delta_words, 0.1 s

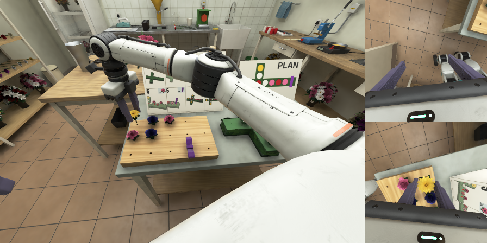R -212 361 385, 0 100 0, 30 0 95, 48. L -401 252 39, 0 100 0, 90 0 44, 128. Base. Head -26 46. Camera 426, 0 73 69, 100 0 0

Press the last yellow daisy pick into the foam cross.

R right 19 up 44 tipaway 0 close 10 L right 0 E500500
